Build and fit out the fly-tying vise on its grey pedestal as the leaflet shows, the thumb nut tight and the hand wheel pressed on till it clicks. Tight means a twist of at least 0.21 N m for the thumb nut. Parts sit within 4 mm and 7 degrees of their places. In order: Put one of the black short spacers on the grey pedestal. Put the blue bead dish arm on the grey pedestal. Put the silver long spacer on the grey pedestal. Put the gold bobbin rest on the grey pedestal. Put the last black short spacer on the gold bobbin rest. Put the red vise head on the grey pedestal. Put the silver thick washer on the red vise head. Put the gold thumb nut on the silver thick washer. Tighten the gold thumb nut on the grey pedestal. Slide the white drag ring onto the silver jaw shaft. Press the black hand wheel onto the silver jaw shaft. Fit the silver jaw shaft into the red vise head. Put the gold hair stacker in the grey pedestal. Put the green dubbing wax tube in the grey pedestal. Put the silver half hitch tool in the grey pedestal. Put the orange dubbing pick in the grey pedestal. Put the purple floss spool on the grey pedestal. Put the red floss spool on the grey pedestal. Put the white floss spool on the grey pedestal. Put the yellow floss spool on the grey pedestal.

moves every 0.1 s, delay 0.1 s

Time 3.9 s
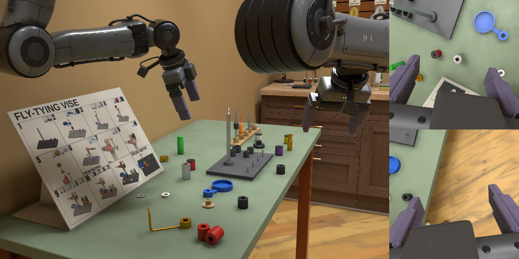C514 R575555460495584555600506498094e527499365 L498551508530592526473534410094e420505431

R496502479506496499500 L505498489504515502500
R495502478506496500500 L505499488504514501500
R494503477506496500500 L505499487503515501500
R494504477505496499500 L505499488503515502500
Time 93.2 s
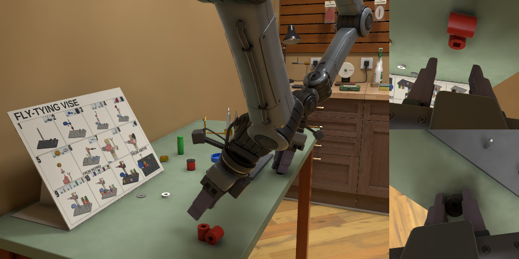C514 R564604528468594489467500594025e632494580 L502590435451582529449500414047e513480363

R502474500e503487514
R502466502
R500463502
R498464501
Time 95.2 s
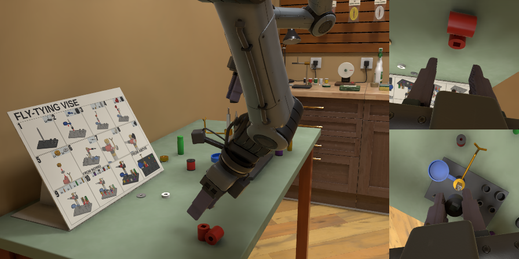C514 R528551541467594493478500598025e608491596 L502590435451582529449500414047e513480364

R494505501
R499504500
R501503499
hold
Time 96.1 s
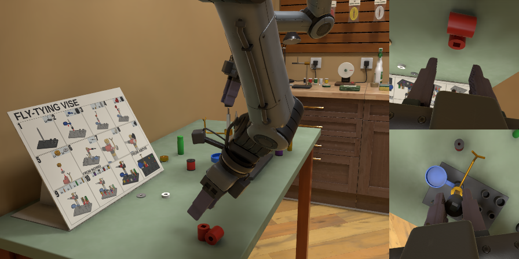C514 R525554542467594493479500598025e607492595 L502590435451582529449500414047e513480364

R499503500
R500504500
R501504500
R501505500
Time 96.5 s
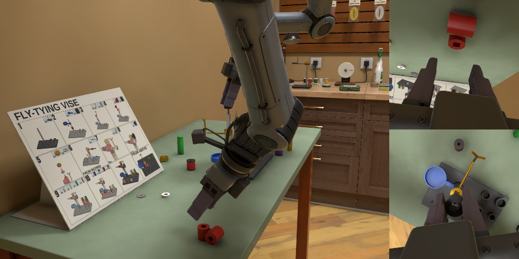C514 R525555542467594493479500598025e607492595 L502590435451582529449500414047e513480364

R500505500
R501505500
R501505500
R500505500
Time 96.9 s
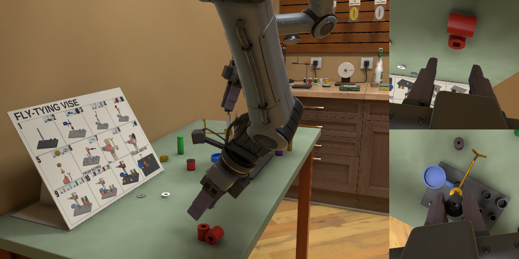C514 R525558542467594493479500598025e609492595 L502590435451582529449500414047e513480364

R499505500
R499504500
R500503500
R500503500
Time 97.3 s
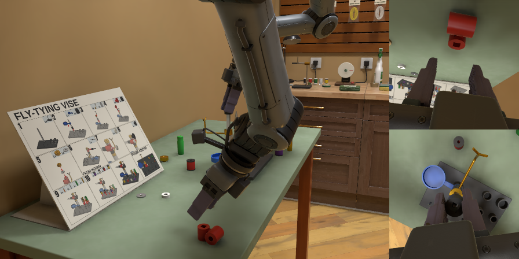C514 R525560542467594493479500598025e609492594 L502590435451582529449500414047e513480364

R499504500
R499505500
R499506501
R499506501
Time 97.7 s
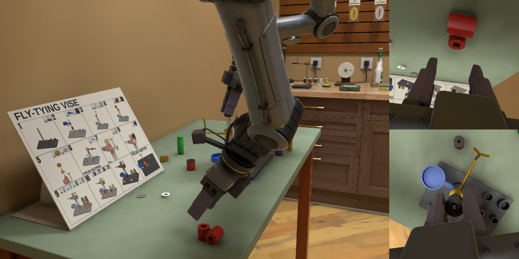C514 R525562542467594493479500598025e610493594 L502590435451582529449500414047e513480364

R499505501
R498505501
R498505501
R499505501
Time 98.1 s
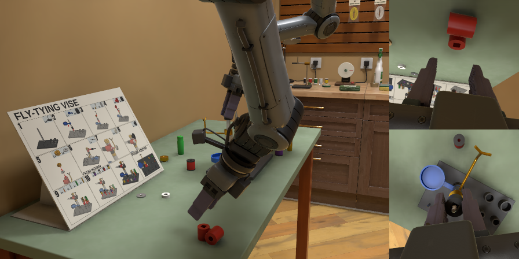C514 R525564542467594493479500598025e610493594 L502590435451582529449500414047e513480364

R499505501
R499506501
R499506500
R499505500
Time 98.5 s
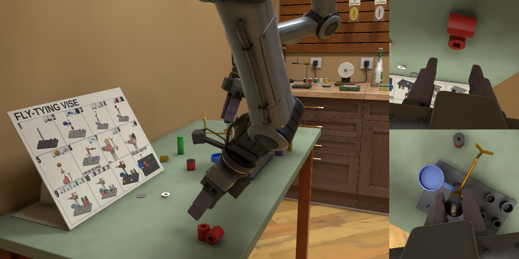C514 R525567542467594493479500598025e611493593 L502590435451582529449500414047e513480364

R500505500
R500506501
R500506500
R500505500
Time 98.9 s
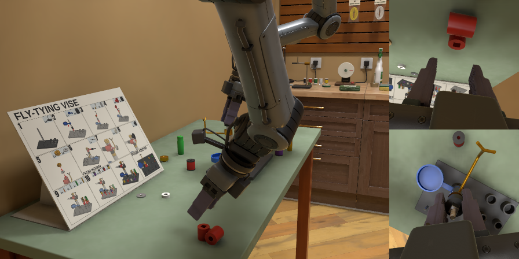C514 R525569542467594493479500598025e611493593 L502590435451582529449500414047e513480364

R500505500
R500505500
R500504500
R500502500
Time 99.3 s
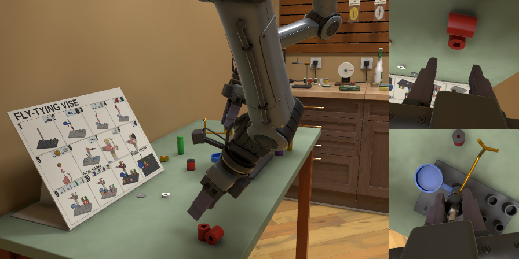C514 R525572542467594493479500598025e612493592 L502590435451582529449500414047e513480364

R500501500
R501501500
R501502500
hold
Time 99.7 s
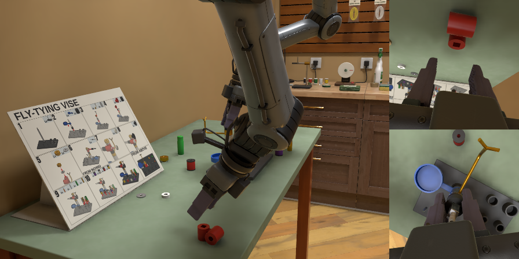C514 R525572542467594493479500598025e612493592 L502590435451582529449500414047e513480364

hold
R500501500500500500523
hold
hold
hold
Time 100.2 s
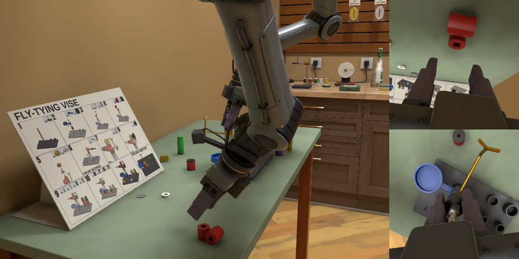C514 R525573542467594493479500598032e612493592 L502590435451582529449500414047e513480364

R500500500
hold
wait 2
R503492501 L499502500
R506483502 L499505501
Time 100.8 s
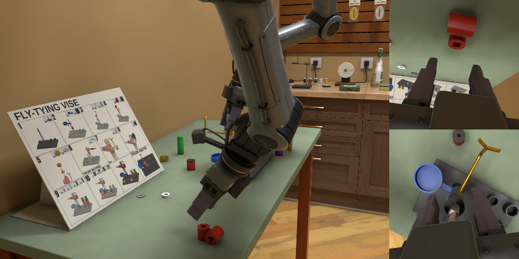C514 R525572542467594493479500598048e612494592 L502590435451582529449500414047e513480364

R509473502 L500508502
R512467503 L500510501
R512468512500499499500 L499512500
R511474522501498497500 L499512502
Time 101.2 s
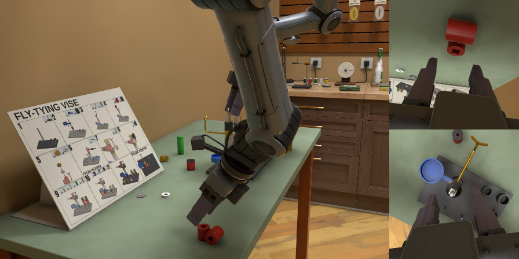C514 R530560543467594493478500598048e614489596 L501594435451582529449500414047e513482365

R507485531501497495500 L499511502
R503496537501497494500 L498511500
R499502539502497493500 L498510500
R497504539502496494500 L499508501
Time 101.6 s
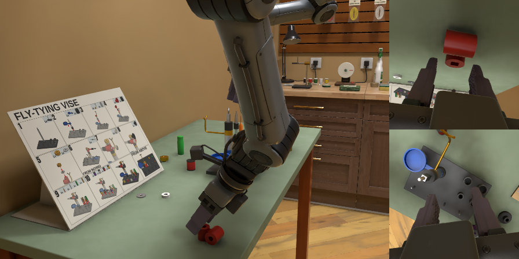C514 R532554558474596493474500597048e612480604 L500599435451582529449500414047e513485368

R498504539502496494500 L499506501
R501503539502497494500 L500504501
R501503534501497495500 L500503500
R501504528501497496500 L500504499
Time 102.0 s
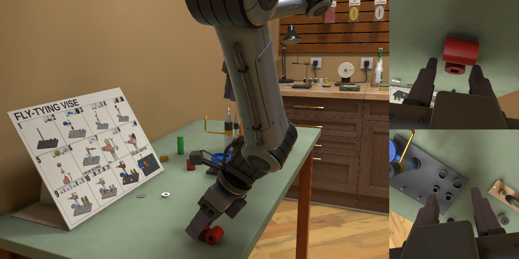C514 R531556575483598495469500595048e609474609 L500602436451582529449500414047e513487369

R500504522501498497500 L501503499
R499504517501499497500 L501502500
R499502509
hold
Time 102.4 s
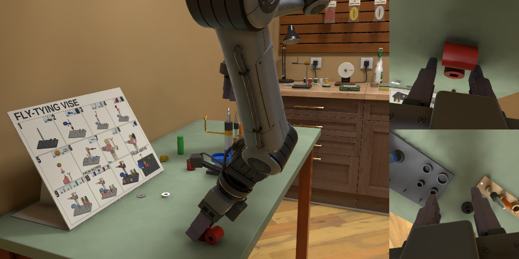C514 R531558584488599495467500594048e607472610 L500603436451582529449500414047e514487370

L500500500
hold
L500500500500500501460
L500500500500500501460
L500500500500500500460
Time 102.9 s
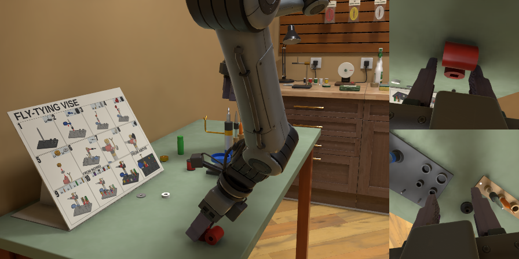C514 R531557584488599496467500594048e607473610 L501603436450582529449500414047e514488370

hold
hold
L500500500500500500460
hold
